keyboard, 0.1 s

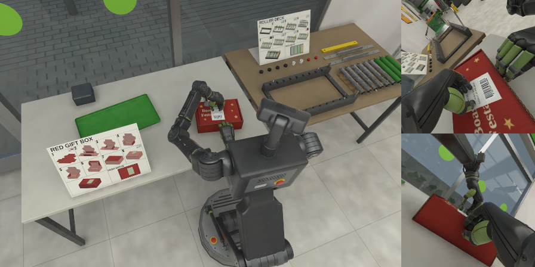R 143 1255 877, -17 61 77, -14 -79 60, 6, tips 15 36 124, 21 58 125, 4 56 124, -13 58 122, -27 61 110. L 120 1219 990, -1 100 1, -98 0 -21, 25, tips 13 -26 125, 22 -67 126, 4 -66 125, -12 -66 122, -28 -68 109. Base. Camera 1319, 2 83 55, 100 -2 0

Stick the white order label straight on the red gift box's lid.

R> w1 z2 L> d1 r1 s11
